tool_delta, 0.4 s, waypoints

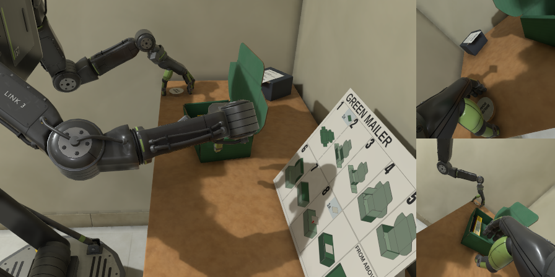R 27 495 810, -5 93 37, -12 -37 92, 46, tips 15 16 124, 21 77 125, 4 77 125, -13 78 122, -28 79 109. L -104 607 1317, 0 100 0, -97 0 -24, 82, tips 15 2 124, 21 -95 126, 4 -95 125, -12 -95 121, -28 -95 107. Base. Camera 1422, 1 52 85, 100 -2 0

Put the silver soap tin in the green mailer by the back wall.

R500500501500500500501t500500500i500501500m500500500l500500500 L500500501500500500479t500488500i500511500m500512500r500512500l500512502 B500500500
